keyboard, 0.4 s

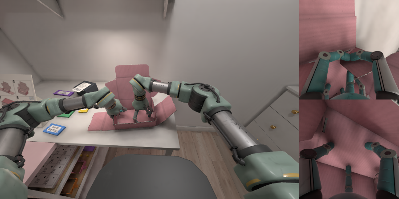R -53 500 411, -1 100 0, -100 -1 -3, 87, tips 0 -50 147, 44 27 147, -47 25 147. L -199 490 434, -1 90 44, -53 -38 76, 1, tips 0 8 130, 5 -1 130, -11 -3 133. Base. Camera 518, 0 66 75, 100 0 0

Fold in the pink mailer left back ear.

R> x1 index -1 -2 -1 middle 1 1 0 L> f2 z8
